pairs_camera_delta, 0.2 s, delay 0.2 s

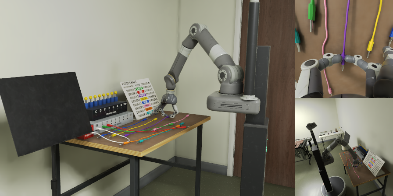R 148 138 2422, -7 98 19, -86 -16 48, 5, tips 0 -16 156, 30 115 164, 0 12 159, -30 113 167. Base. Camera 545, 1 -99 -16

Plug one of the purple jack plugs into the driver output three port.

position x=+0 y=-22 z=-3 rotation rx=-0.1 ry=+0.0 rz=-0.1 grip=-5 thumb thumb_x=+0 thumb_y=+16 thumb_z=-9 index index_x=+0 index_y=-11 index_z=+8 middle middle_x=+0 middle_y=-26 middle_z=-17 ring ring_x=+0 ring_y=-4 ring_z=+2 | base forward=+0 left=+0 turn_left=+0.0
